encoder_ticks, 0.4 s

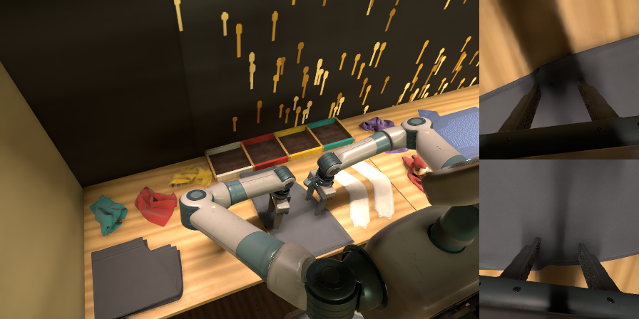R joints 77 28 -102 113 71 -74 0, 499 -71 17, 1 7 -100, 100 -4 0, 70. L joints 75 30 -100 112 70 -83 164, 506 117 17, 1 6 -100, 98 -19 -1, 70. Torso joints 737. Base. Camera -64 490 1097, 63 -25 -73, -38 -93 -1
2919,2370,890,3331,2860,1203,2051,70,2903,2389,915,3325,2850,1102,3916,70,737,0,0,2048

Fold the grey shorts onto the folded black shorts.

2917,2367,890,3324,2866,1205,2046,62,2901,2389,915,3319,2855,1104,3910,62,736,0,0,2048
